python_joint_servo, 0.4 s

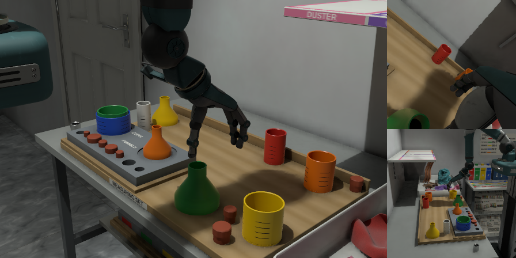R joints 9 46 137 -41 0, 457 -46 149, 0 0 -100, 99 -15 0, 86, tips 15 -4 124, 21 98 125, 4 97 125. Torso joints 842. Base. Camera -62 -587 477, 61 71 -37, 76 -65 1
arm.servo_j([0.153, 0.806, 2.397, -0.708, 0.001])
arm.gripper.move(0.086)
arm.move_thumb(0.015, -0.004, 0.124)
arm.move_index(0.021, 0.098, 0.125)
arm.move_middle(0.004, 0.097, 0.125)
torso.move(0.842)
base.move(0.000, 0.000, 0.000)

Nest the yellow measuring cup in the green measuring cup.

arm.servo_j([0.343, 0.820, 2.352, -0.670, -0.003])
arm.move_thumb(0.015, -0.003, 0.124)
